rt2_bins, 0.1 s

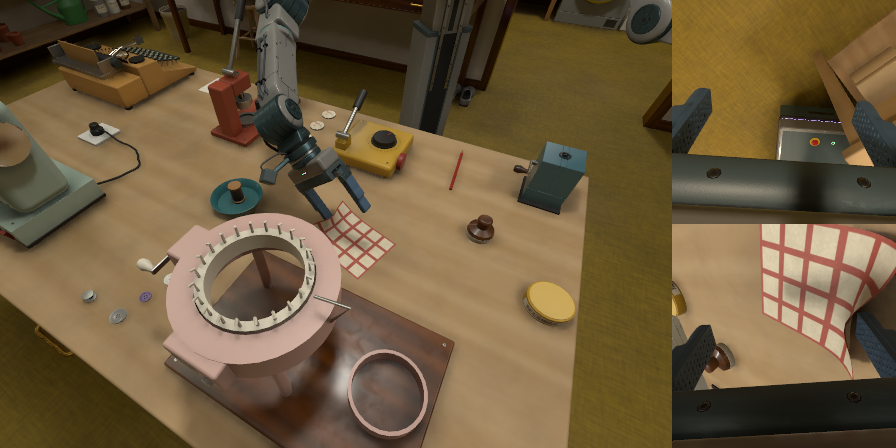R 529 -539 73, 51 44 -74, -58 -47 -67, 110. L 724 239 173, 0 0 -100, 0 -100 0, 110. Camera 961 -674 551, -63 17 -76, 28 96 -1

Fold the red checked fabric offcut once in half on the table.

0 128 127 125 127 127 119 0 128 128 128 128 128 128 0
